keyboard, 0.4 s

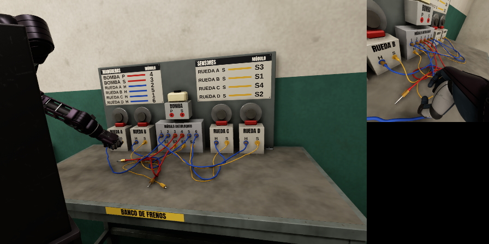R -355 314 933, -10 88 46, 99 10 3, 13, tips 14 21 90, 14 58 92, 5 36 62, -8 33 55, -18 32 50. Base. Camera 423, -2 22 97, 100 7 0

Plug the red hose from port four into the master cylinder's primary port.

> d6 f2 w10 q12 l1
